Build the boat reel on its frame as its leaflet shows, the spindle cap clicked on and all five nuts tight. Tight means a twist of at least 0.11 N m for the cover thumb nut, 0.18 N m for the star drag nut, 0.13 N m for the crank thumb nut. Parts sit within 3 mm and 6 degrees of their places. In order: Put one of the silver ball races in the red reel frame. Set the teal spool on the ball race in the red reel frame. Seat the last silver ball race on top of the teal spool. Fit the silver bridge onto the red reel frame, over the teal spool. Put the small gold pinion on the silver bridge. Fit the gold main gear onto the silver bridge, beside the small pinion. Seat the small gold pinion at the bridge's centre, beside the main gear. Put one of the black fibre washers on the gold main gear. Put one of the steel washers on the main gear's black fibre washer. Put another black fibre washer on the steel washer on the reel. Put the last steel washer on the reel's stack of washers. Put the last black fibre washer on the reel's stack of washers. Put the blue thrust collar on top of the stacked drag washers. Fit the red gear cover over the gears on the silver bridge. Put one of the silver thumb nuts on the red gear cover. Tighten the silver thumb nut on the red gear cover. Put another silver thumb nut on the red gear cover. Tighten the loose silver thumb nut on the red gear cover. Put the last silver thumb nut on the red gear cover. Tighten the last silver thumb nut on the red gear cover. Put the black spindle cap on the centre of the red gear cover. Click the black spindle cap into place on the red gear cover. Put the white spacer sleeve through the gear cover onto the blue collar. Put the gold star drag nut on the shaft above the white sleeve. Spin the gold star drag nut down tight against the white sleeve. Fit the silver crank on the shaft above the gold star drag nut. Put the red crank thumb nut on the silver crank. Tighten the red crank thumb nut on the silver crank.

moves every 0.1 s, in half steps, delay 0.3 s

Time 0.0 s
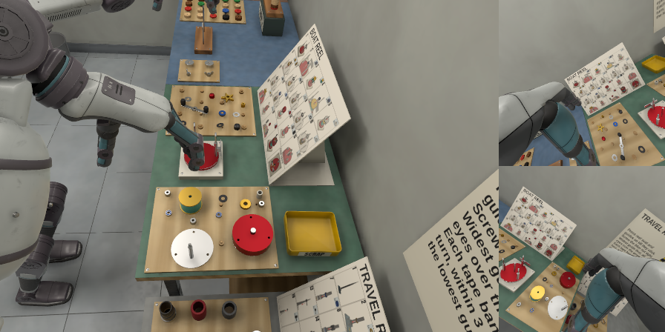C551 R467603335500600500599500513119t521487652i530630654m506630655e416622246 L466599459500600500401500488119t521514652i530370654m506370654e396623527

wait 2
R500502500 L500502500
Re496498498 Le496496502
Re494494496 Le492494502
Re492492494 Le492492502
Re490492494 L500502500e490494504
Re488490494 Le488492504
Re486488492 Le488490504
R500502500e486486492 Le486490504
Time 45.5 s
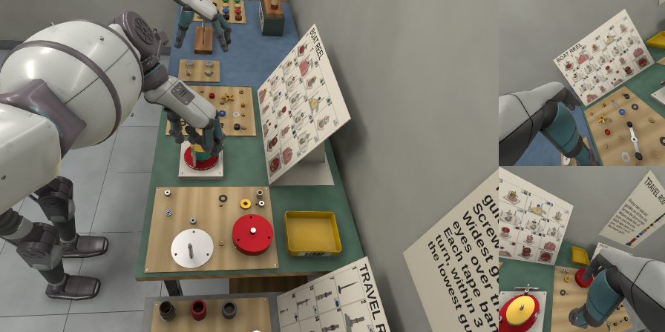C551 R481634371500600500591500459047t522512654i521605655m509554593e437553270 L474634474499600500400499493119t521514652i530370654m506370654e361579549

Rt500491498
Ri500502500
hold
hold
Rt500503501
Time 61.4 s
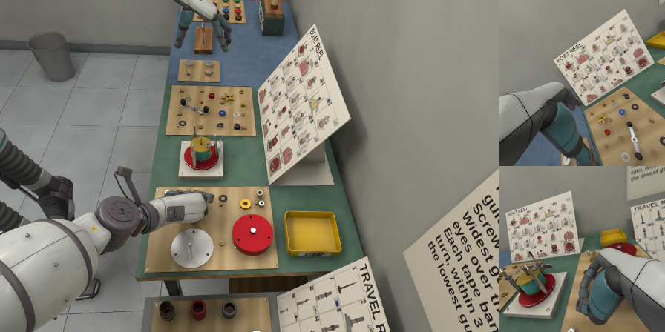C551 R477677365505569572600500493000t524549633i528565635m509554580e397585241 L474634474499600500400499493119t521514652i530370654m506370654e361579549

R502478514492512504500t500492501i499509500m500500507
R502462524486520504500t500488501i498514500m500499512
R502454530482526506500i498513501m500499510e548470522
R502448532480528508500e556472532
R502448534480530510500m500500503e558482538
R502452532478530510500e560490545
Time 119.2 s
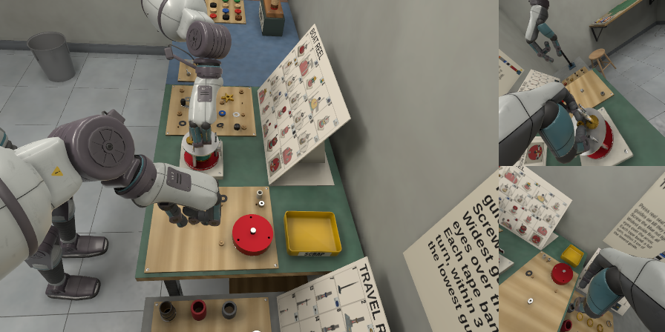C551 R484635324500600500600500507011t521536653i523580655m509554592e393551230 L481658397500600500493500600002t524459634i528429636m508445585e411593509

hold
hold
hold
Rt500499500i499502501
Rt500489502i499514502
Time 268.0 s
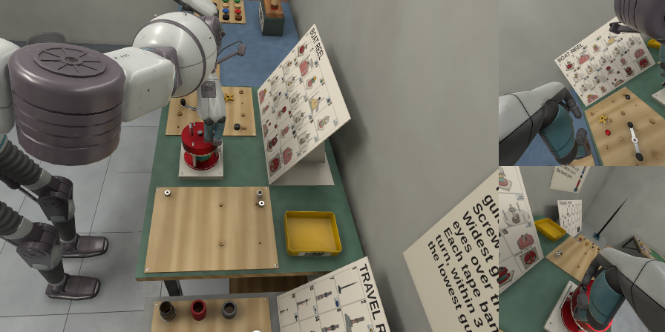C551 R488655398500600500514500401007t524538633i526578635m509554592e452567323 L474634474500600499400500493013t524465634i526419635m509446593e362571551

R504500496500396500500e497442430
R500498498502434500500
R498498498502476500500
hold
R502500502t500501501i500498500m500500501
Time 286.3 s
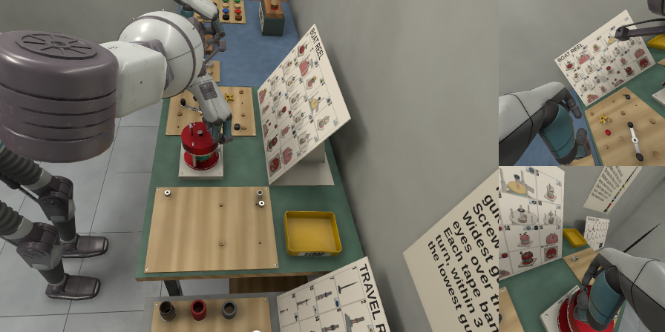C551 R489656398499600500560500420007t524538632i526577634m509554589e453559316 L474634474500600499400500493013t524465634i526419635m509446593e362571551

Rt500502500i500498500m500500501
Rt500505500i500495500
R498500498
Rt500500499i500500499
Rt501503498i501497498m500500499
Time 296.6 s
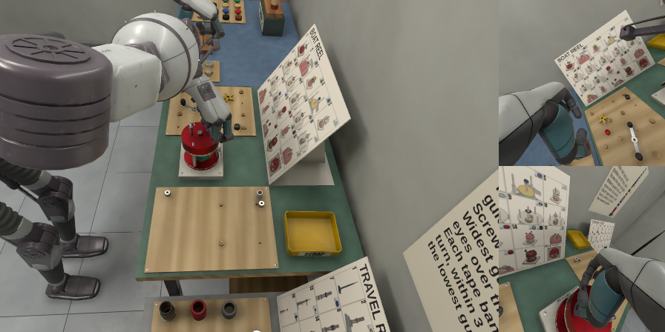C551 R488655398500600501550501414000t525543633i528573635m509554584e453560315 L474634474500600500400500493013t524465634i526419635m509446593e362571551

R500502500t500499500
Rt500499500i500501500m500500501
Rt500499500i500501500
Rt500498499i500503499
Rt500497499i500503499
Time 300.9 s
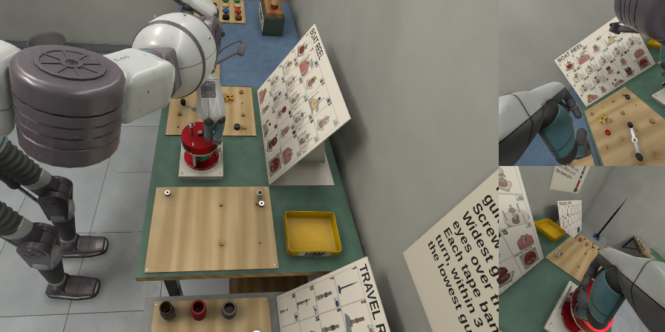C551 R488655398500600500514500401003t524540633i527573635m509554586e452568323 L474634474500600500400500493013t524465634i526419635m509446593e362571551

Rt500499500i500500501
R500500500500494500500t500500501i500500501m500500501
R502500500500456500500i500501501m500500503e504470482
R504500498500416500500
R504500496500394500500e501440438
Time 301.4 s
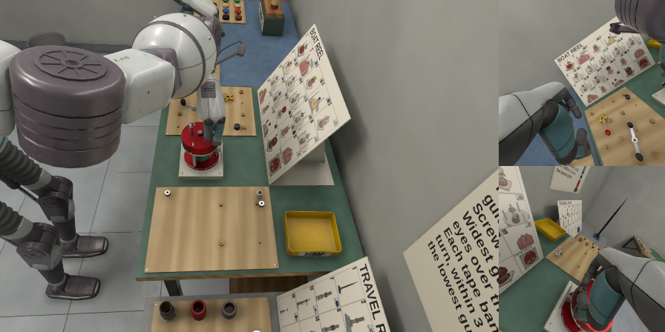C551 R488656398500600500514500401007t524538632i527577634m509554586e452568323 L474634474500600499400500493013t524465634i526419635m509446593e362571551

R502500494500398500500m500500502
R500498496500434498500
hold
R502500502502496500500m500500501
Rt500502500i500499500m500500503
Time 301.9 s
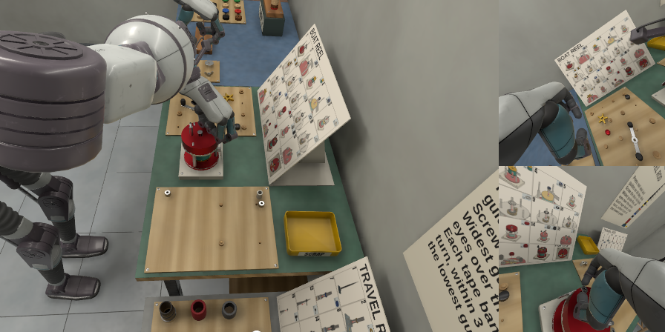C551 R489656398499600499578500437007t524539633i527578635m509554589e453557312 L474634474500600499400500493013t524465634i526419635m509446593e362571551

Rt500505500i500496500
hold
Rt500499500i500499500
Rt500503498i500498499m500500499
Rt501511494i502491495m500500497
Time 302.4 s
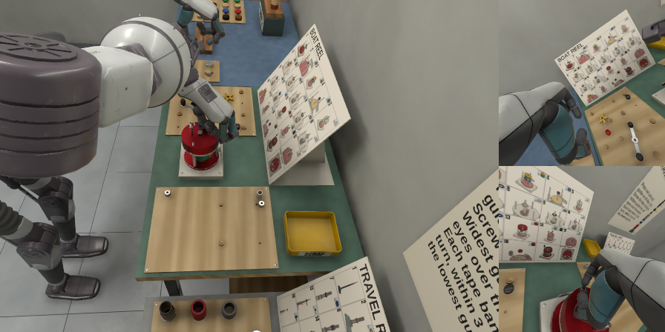C551 R489656398500600500581500441004t524541633i527576635m509554592e452556309 L474634475500600499400500493013t524465634i526419635m509446593e362571551

Rt502519490i503484491m500499496
Rt503519491m500500496
R500498500500508500500i503484492m500500496e502496506
R500500500502544500500i503485493m500500496e504516532
R500500500502584500500t502516493i503486493m500500496
R498502502500606502500t502515493i503488493m500500496e501560566
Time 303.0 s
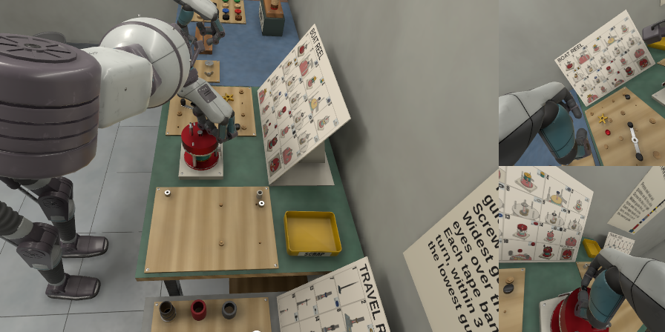C551 R489656398500600500581500441000t524543632i527573634m509553589e452556309 L474634474500600499400500493013t524465634i526419635m509446593e362571551

R498502502500604502500t501510495i501491495m500500498e501544564
R500502502500566502500t501503499i500497499m500500501
R500502500498526502500t501500500i499500500m500500503
Rt502499500i500501500
Rm500500501
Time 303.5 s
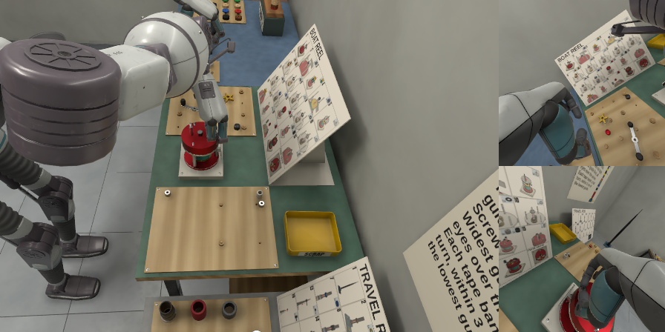C551 R488655398501600501524500403000t523543633i528573635m509554583e453565322 L474634475500600500400500493013t524465634i526419635m509446593e362571551

Rt501499500i499501500
Rt501498500i499503500
Rt501497500i499504500
Rt501498499
Rt501498499
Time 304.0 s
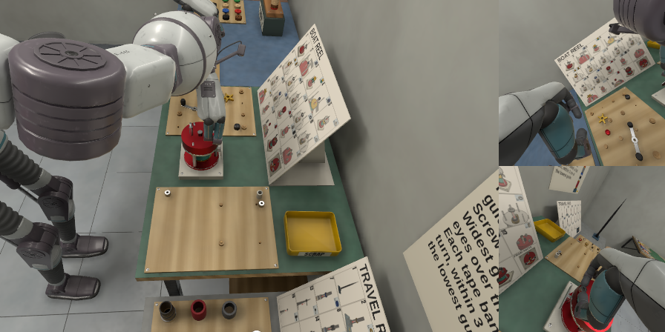C551 R488656398500600500513500401003t524540633i527574635m509554586e453566324 L474634474500600499400500493013t524465634i526419635m509446593e362571551

R500500500502492500500t501500500
R502500500502456500500t500501500i500501500e504470478
R504500498500416500500
R502500496500394500500e501440440
R500500496500398500500m500500503
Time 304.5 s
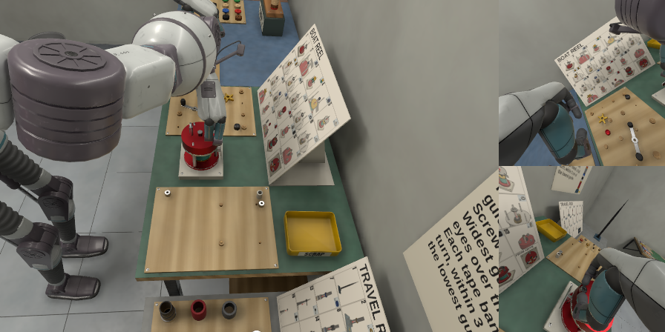C551 R488656398500600501519500402008t525538632i526578634m509554586e453566323 L474634474500600499400500493013t524465634i526419635m509446593e362571551

R500498498500434498500t499500501i500500501m500500504
Rm500500504
R500500500502496500500
R500500502t500501500i500499500m500501504
Rt500505500i500495500
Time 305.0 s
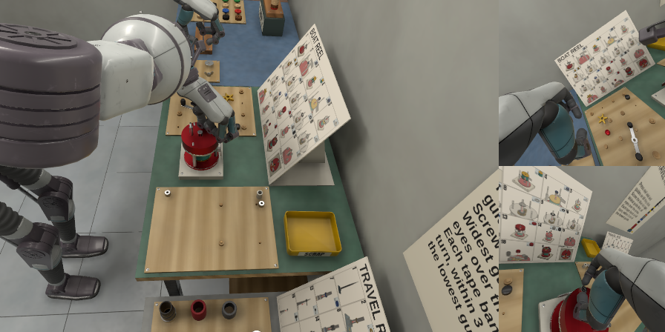C551 R489656398500600499580499441007t524538633i526578635m509554589e453554311 L474634474500600500400500493013t524465634i526419635m509446593e362571551

hold
R500500498t500501500i500496500
Rt501503498i501497498m500500499
Rt502510495i502491495m500499496
R500500500500508500500t502517491i503486491e502498506
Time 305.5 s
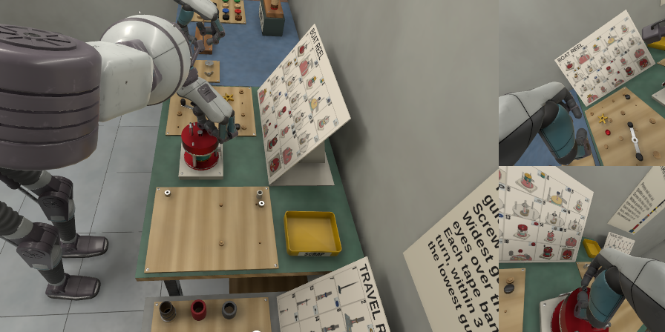C551 R489656398500600500581500441003t524541634i527574636m509555593e453554310 L474634474500600499400500493013t524465634i526419635m509446593e362571551

R500500500500544500500i502488493m500500496e504518532
R498500500502584500500t502516493i503486493m500500496e504542556
R498500502500606500500i502487494m500500496
R498500502500602502500t502511496i501491496m500500498e498558558
R498500502500566502500t502504498i500497498m500500501
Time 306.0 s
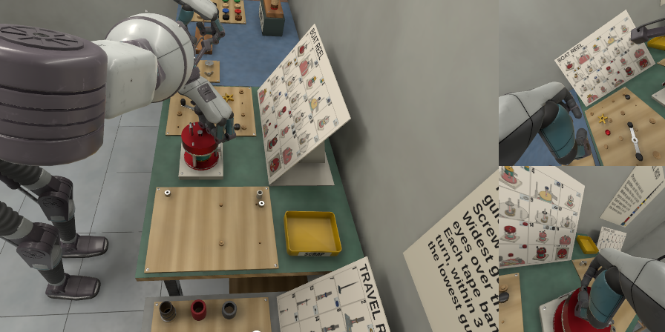C551 R489656398500600500566500425001t523542632i527573634m509554588e453555313 L474634474500600500400500493013t524465634i526419635m509446593e362571551

Rt501499500i500500499m500500503
R496502498i500501499
Rt501499500
Rt501499499i500502500
Rt500498499i499503500
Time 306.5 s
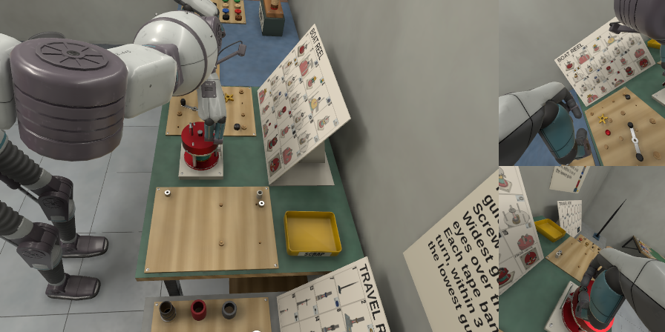C551 R488655398500600500513500401002t522541633i527573634m509554588e453566324 L475634474500600500400500493013t524465634i526419635m509446593e362571551

hold
hold
hold
Rt500501501
Rt500501500
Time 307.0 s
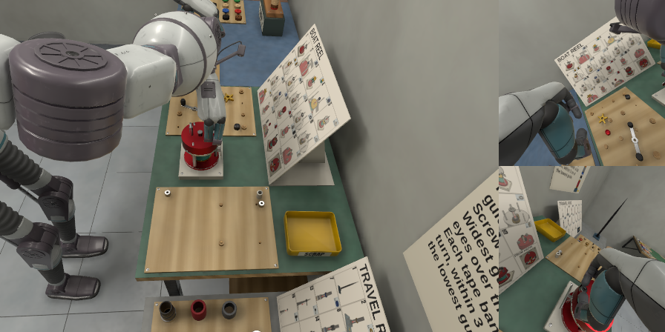C551 R488656398500600500514500401006t523539632i527576634m509554588e453566323 L474634474500600499400500493013t524465634i526419635m509446593e362571551

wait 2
R502500500498456500500
R504498498498412500500e504450458
R504498496500392500500
R502496496500398500500e497440432
R500498498500434500500
hold
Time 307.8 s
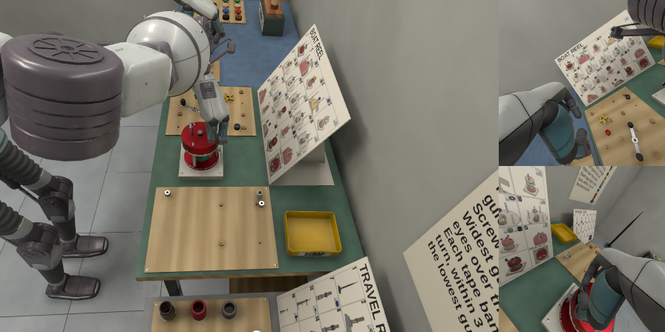C551 R489656398500600499543499410005t523539632i527576634m509554588e453561320 L475634475500600499400500493013t524465634i526419635m509446593e362571551

R502502500502496500500t501499501i500501501m500500502
Rt501501501i500500501m500500505
R500500500t501504501i500497501
Ri500496501
Rt500499500i500496500
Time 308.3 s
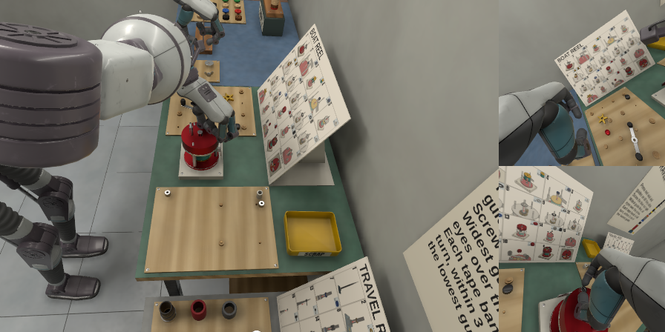C551 R489655398500600499580500441006t523539632i527577634m509554589e453553311 L474634474500600499400500493013t524465634i526419635m509446593e362571551

Rt500499500i501495500
Rt500502499i500498499m500500499
R500500500t501509497i501494497m500500497
Rt502514494i502490494m500499496
R500500500500504500500t502515493i502488493m500499496
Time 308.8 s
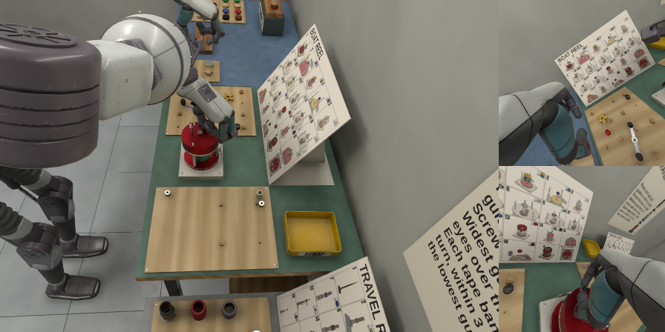C551 R489655398500600499580500441003t524540633i527573636m509554593e453553311 L474634474500600500400500493013t524465634i526419635m509446593e362571551

R500500500500522500500t502515493i503487493m500500496
R500500500500542500500m500500496e502520530
R498500500500554500500m500500496
R498500502500556500500m500500496
R498500502500556500500e500530536
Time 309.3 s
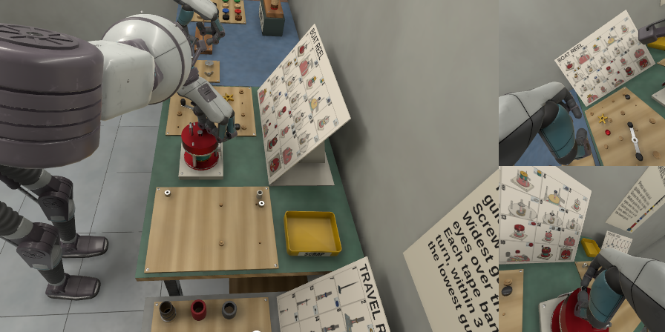C551 R489655398500600500576500436000t524542633i527572635m509553588e453555312 L474634474500600500400500493013t524465634i526419635m509446593e362571551

R498502502500556502500t504513494i500488493m500500496
R498502502500556502500t505512495i500489494m500500496
R498502500500554502500t504509496i500491495m500500498e498528526
R498500500500534500500t502503499i502497499m500500501
R500500500500512500500t501500500i501500500m500500503
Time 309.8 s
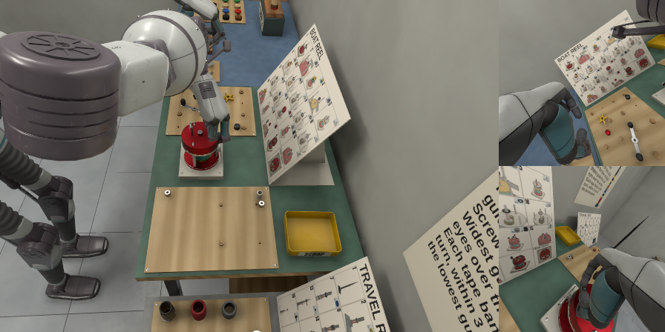C551 R489655398501600500541499409000t521543633i529572636m509554583e453562321 L474634474500600500400500493013t524465634i526419635m509446593e362571551

Rt500499500i501501500
Ri501501500
Rt501499500i501501500
Rt501497500i501503500
Rt501496500i500505500
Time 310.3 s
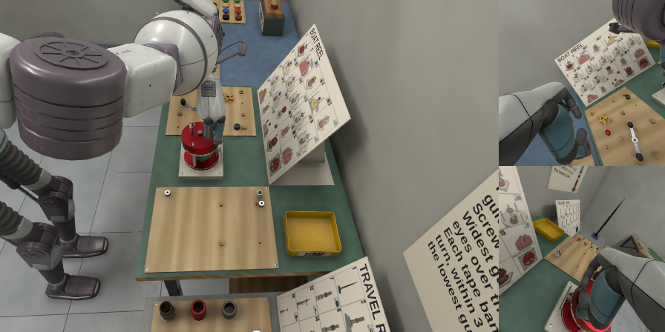C551 R488655398500600500512500401002t521541633i528573636m509554583e453566324 L474634474500600499400500493013t524465634i526419635m509446593e362571551

Rt500496499i500505500
Rt500499499
R500500500500496500500t500501500i500502500
R500500500500470500500i500499500
R502500498500442500500
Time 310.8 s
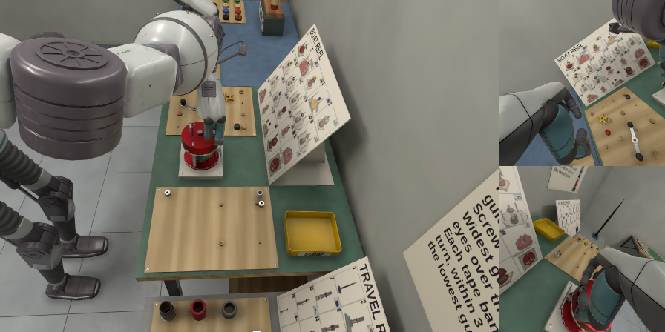C551 R488655398500600500512500401008t522537633i529578635m509554583e453566324 L474634474500600499400500493013t524465634i526419635m509446593e362571551

R502500498500428500500m500500501e504458462
R500500498500426500500t501500500i498500500m500500505
R502498498500426500500t502500500m500500506e498456452
R502498498502430500500m500501506
R500498498502456498500m499501505
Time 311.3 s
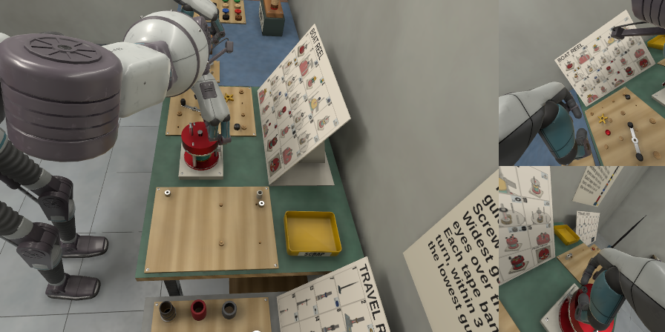C551 R489656398500600499545500411007t521538633i529578635m509554583e453561320 L474634474500600499400500493013t524465634i526419635m509446593e362571551

R498502498502484500500i499500500
hold
Rt501501500i500498500m500500501
R500500502500500500500t501505500i501495500
hold
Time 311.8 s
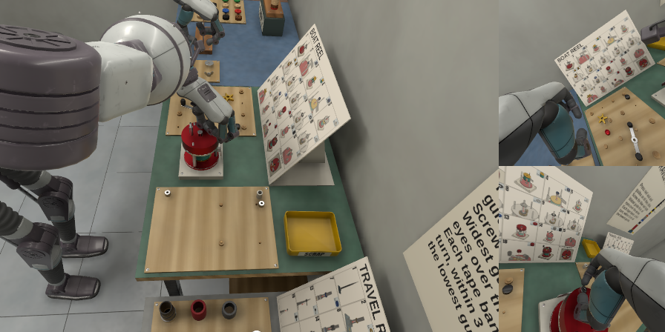C551 R489656398500600499580500441008t523538633i527578635m508554592e453554310 L474634474500600499400500493013t524465634i526419635m509446593e362571551

Ri500495500m500500501
R500500498t500498500i500498500
Rt500503498i500496498m500500499
Rt501509496i502491495m500500496
Rt502515494i503488493
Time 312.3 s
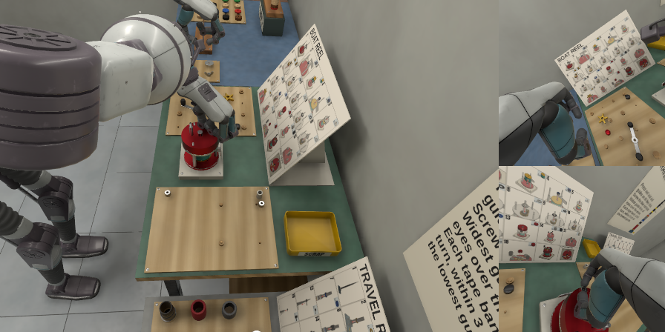C551 R489655398500600500580500441003t524541633i527574636m508554593e453554310 L474634474500600499400500493013t524465634i526419635m509446593e362571551

R500500500500504500500i502489494m500500496
R500500500500522500500t502514494i502487494m500500496e504506518
R500500500500542500500t501514494m500500496
R498502500500554500500m500500496
R498502502500556500500m500500496e500530536
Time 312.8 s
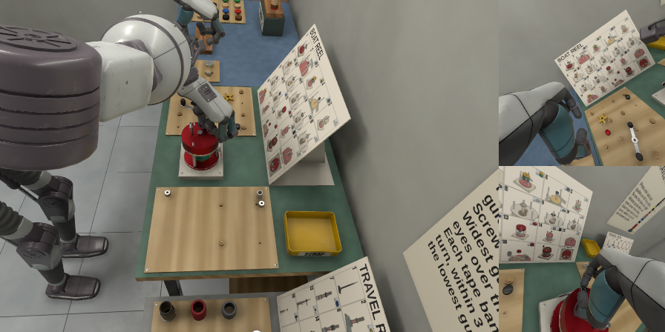C551 R489655398500600500579500438001t525542633i528572635m508554588e453554311 L474634474500600500400500493013t524465634i526419635m509446593e362571551

R498502502500556500500
R496502500500556500500m501500496
R496504500500556502500e498532532
R496504500500552502500t504510495i500490494e502514532
R496504500500534500500t502503498i500496498m499500501
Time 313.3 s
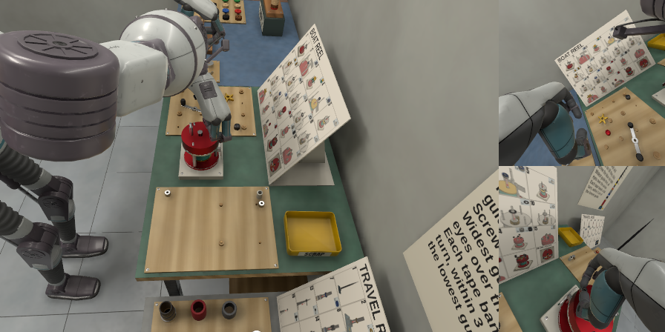C551 R489655398500600500541500409000t521542633i529572636m508554582e453561319 L474634474500600500400500493013t524465634i526419635m509446593e362571551

Rt501500500i501500500m499500502
Rt501500500i501501500
R496502500t501499500
Ri499502500
Rt500497500i499503500
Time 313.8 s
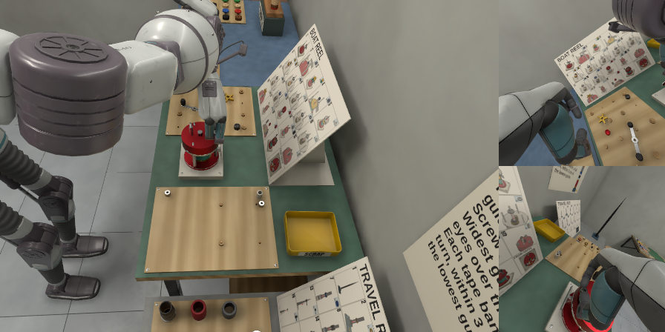C551 R489655398500600500512500401001t520541632i529572635m508554581e453564324 L474635474500600499400500493013t524465634i526419635m509446593e362571551

Rt500495500i500505500
Rt500496500i500505500
Rt500499500
Rt500502500
Ri500499500
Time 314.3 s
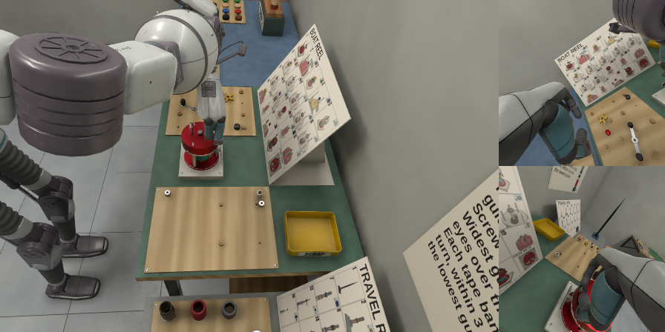C551 R488655398500600500512500401007t521537632i528576635m508554582e453565324 L474634474500600499400500493013t524465634i526419635m509446593e362571551

hold
hold
R500500500500470500500e504480490
R502500498500440500500
R502500498500426500500
R502500498500426500500t501500500i499501500m500500504e500458460
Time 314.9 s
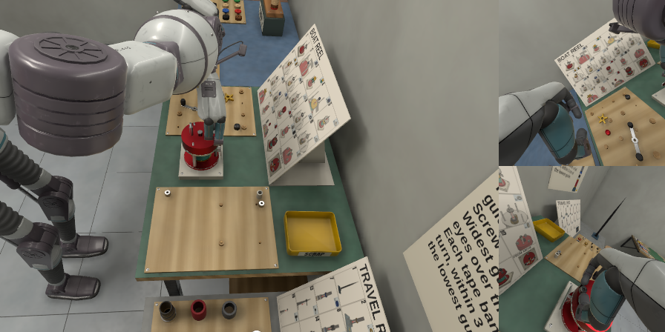C551 R488655398500600500512500401007t521539632i528578635m508554582e453565324 L474634474500600499400500493013t524465634i526419635m509446593e362571551

R502498498500426500500t502500501m500500506
R502498500500430500500e496460454
R500502500502456500500
R500500500502482500500
Rt501500500i499500500m500500502
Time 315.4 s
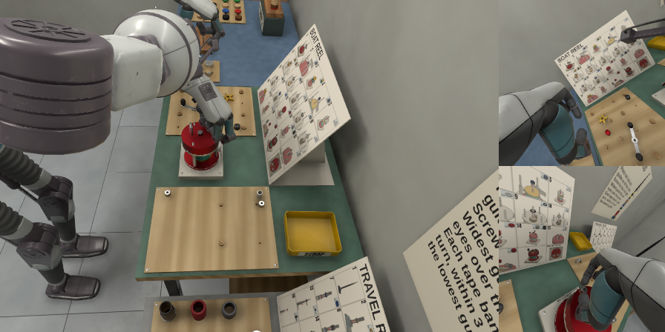C551 R489655398500600499567499426007t522538633i528578635m508554585e454554316 L474634474500600499400500493013t524465634i526419635m509446593e362571551

Rt502502500i499498500m500500505
Rt501505500i499495500
Rt501505500i500495500
Rt501499500i501495500
Ri501495500
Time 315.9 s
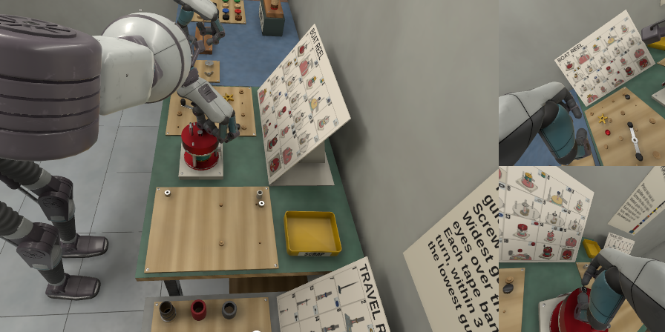C551 R489656398500600499581500441007t523539633i527578635m508554590e453552311 L474634474500600499400500493013t524465634i526419635m509446593e362571551

Rt501502498i501497498
Rt501509496i501494496m500500497
Rt501510496m500499496
R500500502500504500500t500507497i500497498
R500500502500524500500t501507498i501495498m500500496
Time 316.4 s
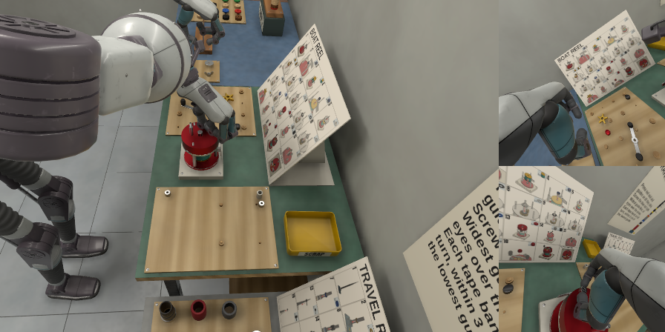C551 R489656398500600499581500441004t524539633i527572636m508554593e453552311 L474634474500600499400500493013t524465634i526419635m509446593e362571551

R498500500500544500500m500500496e504520530
R498500500500554500500t502508497i501494497m500500496
R498500502500556500500t502509496i501492496m500500496
R500500502500556500500t502508497i500494497m501500496e500530536
R498500500500556500500t503509497i501492497m501500496
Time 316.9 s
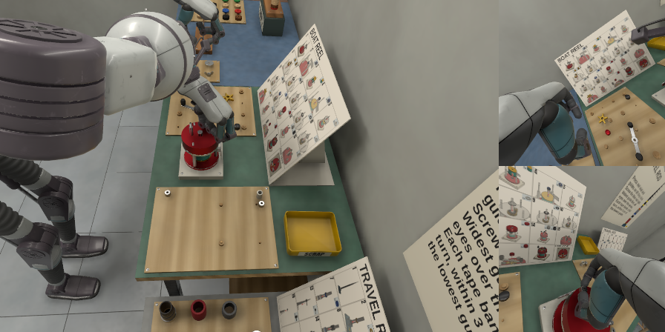C551 R489656398500600500570500429001t523541633i527572635m508554587e453554314 L474634474500600500400500493013t524465634i526419635m509446593e362571551

R498500502498556502500t503510496i501491496m500501497
R498502502498552502500t502508497i501493497e498528528
R500502502500532500500t501503499i501498499m500500501
R500502502500512500500t501499500i500501500m500499502
hold
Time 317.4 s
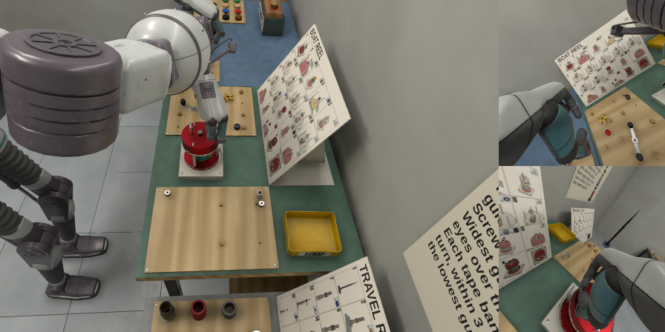C551 R488655398500600500526500403001t523542633i527572635m509554581e453563322 L474634474500600500400500493013t524465634i526419635m509446593e362571551

Rt501498500i499501500
Ri500501500
Rt500497500i499504500
Rt500497500
Ri499504500
Rt501500500
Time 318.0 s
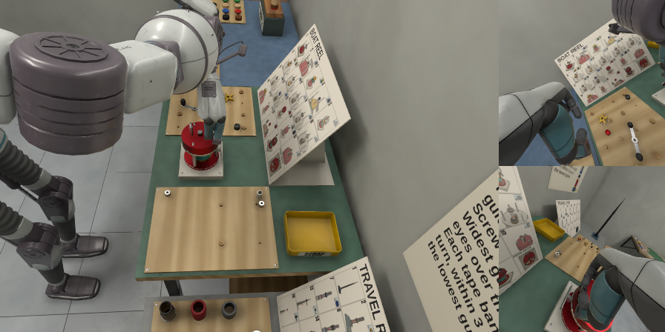C551 R488655398500600500512500401003t522540633i527573635m509554582e453565325 L474634474500600500400500493013t524465634i526419635m509446593e362571551

Rt500501500
hold
Ri500501501
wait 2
R502500498500470500500
R502500496500440500500e504466468
R502498496502426500500i499500501
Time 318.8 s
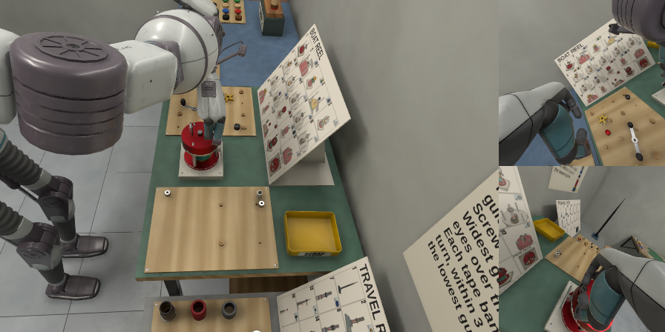C551 R488656399500600500512500401007t522538633i526578634m509554582e453565325 L474634474500600499400500493013t524465634i526419635m509446593e362571551

R502498498502424500500e500456454
R502498498500426500500
R502498498500430500500i500499500
R500500498502456500500i500499499e496476466
Rm500500501
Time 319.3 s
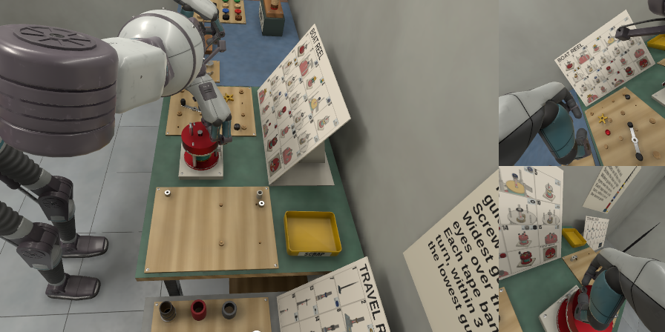C551 R489656398500600500557500418007t522538633i526578635m509554582e454557317 L474634474500600499400500493013t524465634i526419635m509446593e362571551

Rt501500500i500501500m500500505
R500502502t502502500i500499500m500501511
Rt502505501i501496501
Rt501505500
Rt500499500i500495500
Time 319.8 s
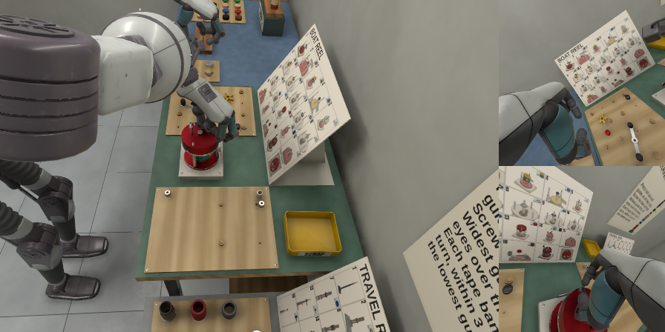C551 R489655397500600500581500441006t522538633i526577635m509554583e453551311 L474634474500600499400500493013t524465634i526419635m509446593e362571551

Ri500495500
Rt501502498i500497498
R500502500500498500500t501509496i501494496m500500496
Rt501510496i501494496
R500500500500504500500t501507498i501496498
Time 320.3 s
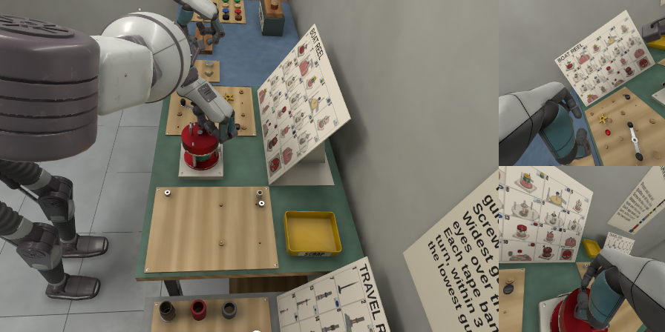C551 R489655398500600500580500441004t523539634i527572636m509555593e453551311 L474634474500600499400500493013t524465634i526419635m509446593e362571551

R500500500500524500500t502507498i501495498m500500496
R500500500500544500500m500500496
R498500502500554500500t502508497i501494497m500500496e504526536
R498502500500556500500t502509496i501493496m500500496
R500502502498556500500t502511496i501491496m500500496
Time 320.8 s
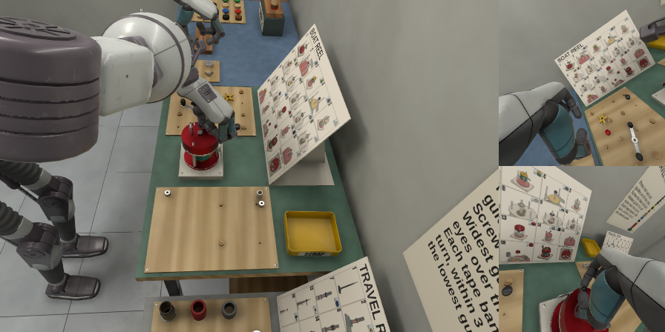C551 R489655398500600500577500436002t523541633i527572635m509555589e453553312 L474634474500600500400500493013t524465634i526419635m509446593e362571551

R500500502498556502500t503512495i502490495m500500496e500530536
R500500502500556502500t504513495i502489495m500500496
R500502502500554500500t505514494i503488493m500501497
R500502500498534500500
hold
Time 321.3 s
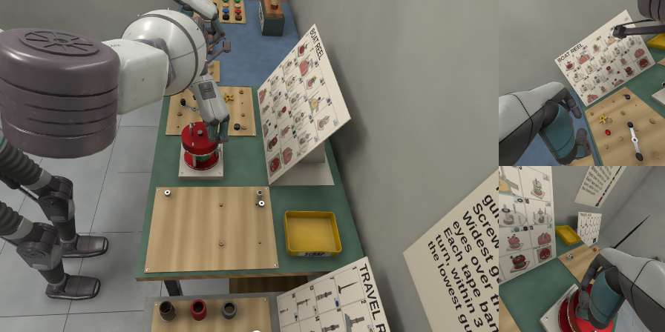C551 R488655398500600500537500407001t521542633i527572635m509555582e454561321 L474634474500600500400500493013t524465634i526419635m509446593e362571551

hold
hold
R502502500500486500500
R502502498500472500500e502480488
R502502498500478502500
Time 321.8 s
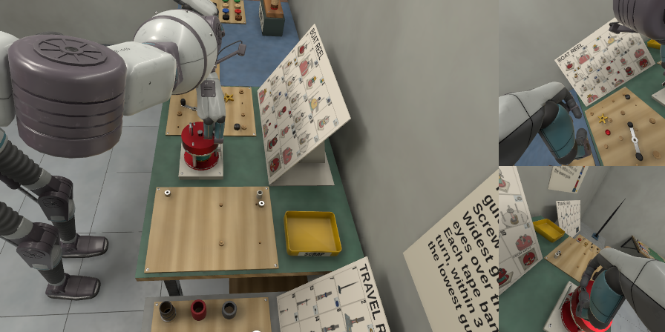C551 R488655398500600500512500401001t522542632i529572635m509556579e453565324 L474634474500600499400500493013t524465634i526419635m509446593e362571551

hold
R504502500
hold
Rt503510496i500490495
Rt501503499i500497499
